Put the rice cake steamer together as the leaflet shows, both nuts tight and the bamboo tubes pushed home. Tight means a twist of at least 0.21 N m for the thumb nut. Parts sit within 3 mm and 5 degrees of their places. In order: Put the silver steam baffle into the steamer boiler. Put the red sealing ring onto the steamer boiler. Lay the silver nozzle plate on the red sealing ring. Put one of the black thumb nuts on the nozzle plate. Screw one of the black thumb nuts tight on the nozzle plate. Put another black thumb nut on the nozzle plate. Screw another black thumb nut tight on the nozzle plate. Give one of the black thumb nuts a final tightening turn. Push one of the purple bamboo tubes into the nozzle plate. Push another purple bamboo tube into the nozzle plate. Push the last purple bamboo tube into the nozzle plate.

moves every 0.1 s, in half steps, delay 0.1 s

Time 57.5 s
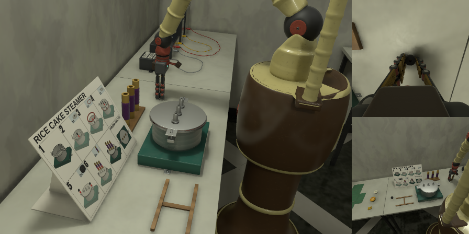C531 R490686613500600500517500598030e537527582

hold
hold
hold
R502486499500494500500
R499474498500488500500
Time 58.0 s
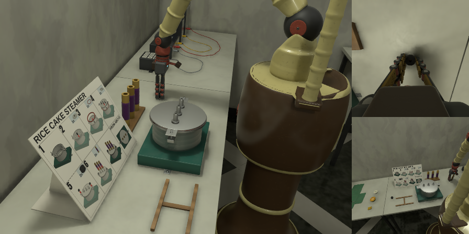C531 R490686613500600500517500598030e537527581

R499456498501480502500
R499444498500474500500
R501430497500466500500
R499424498500462500500
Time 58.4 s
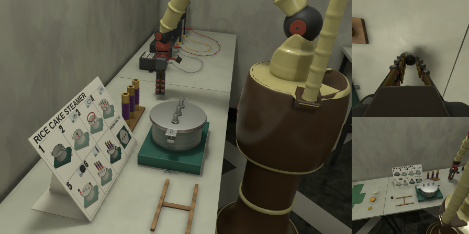C531 R490679612500600500505500600030e539521580

R499420498500460500500
R499420498499460498500
R503424494499460498500
R508430489499460498500
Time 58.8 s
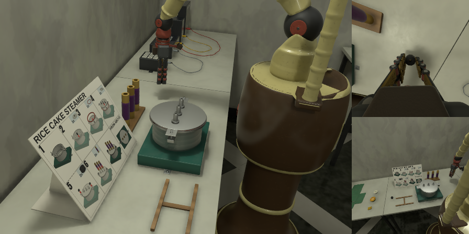C531 R489662612499600500474500596030e545508575

R511436483500460500500
R513440477500460500500
R514442476500460500500
R516442475500460500500
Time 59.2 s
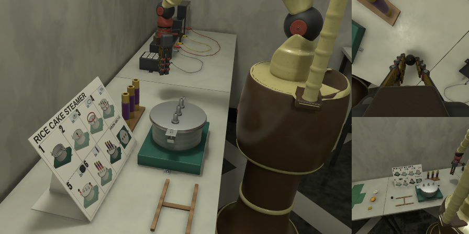C531 R491651609499600500451499587030e549501572

R516444475499460498500
R518446474499460498500
R517448473499460498500
R515450469500460500500
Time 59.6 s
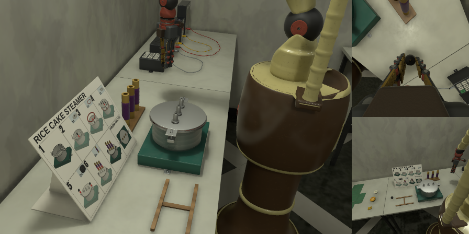C531 R494640603500600500428500569030e555493566

R517458464500460500500
R518468458500460500500
R518482454499460498500
R518490449499460498500
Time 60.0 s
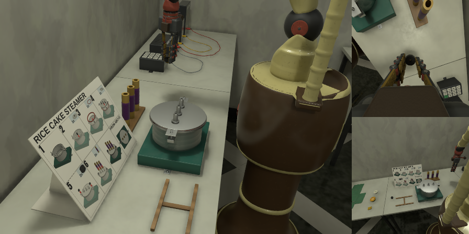C531 R497632596499600500411499546030e561486560

R517496448500460500500
R521496447500460500500
R523496446500460500500
R521494447500460500500
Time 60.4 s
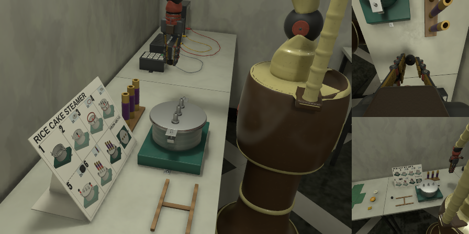C531 R501631585500600501402500519030e564483555

R521494447498460501500
R521496447497460499500
R520496448499460498500
R519496447500460500500
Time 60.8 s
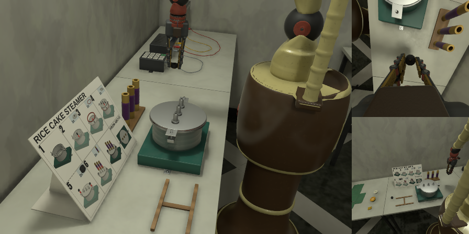C531 R505631574499600501400500491030e567480549

R517494448500460500500
R519496447497460499500
R520494448497460499500
R520496448498460501500
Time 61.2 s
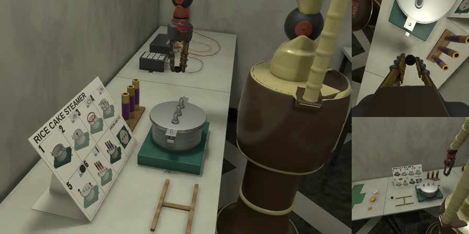C531 R509630561500600501408500460030e571478543

R520494448500460500500
R520494448500460500500
R520494448497460499500
R521494450497462499500
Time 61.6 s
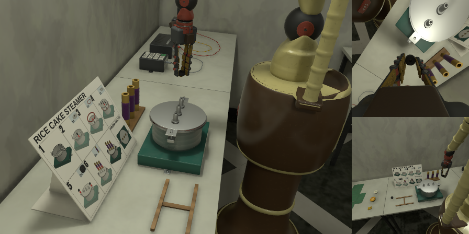C531 R512630552500600501421501438030e573476539

R519500455498466501500
R517504461498468501500
R512512468500474500500
R510516476499478498500
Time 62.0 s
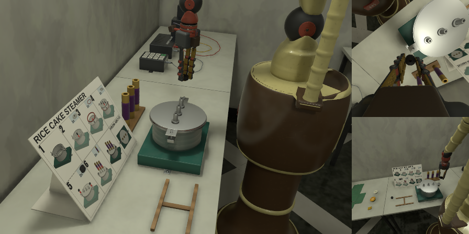C531 R516630542499600501439500421030e575475535

R506516485499484498500
R502512492498488501500
hold
R504500500
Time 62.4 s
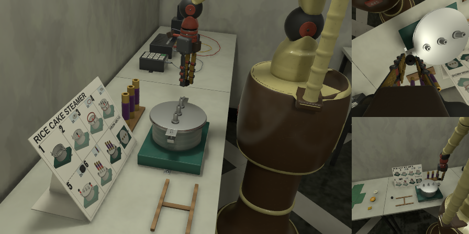C531 R517634539500600500450501414030e573477534

hold
hold
hold
hold
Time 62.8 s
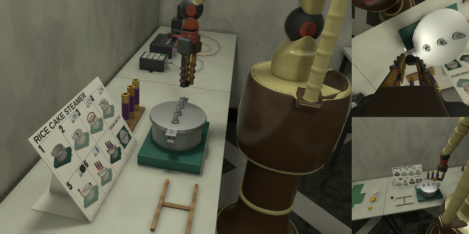C531 R517634538500600500450500413030e573477534

hold
R505496504
hold
hold
hold
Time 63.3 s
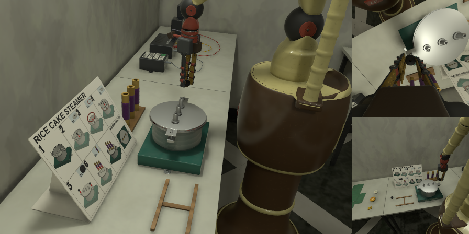C531 R517634539500600500450500413030e573477534

R501502502
R501510502
R501520502
R501526502
R501528502
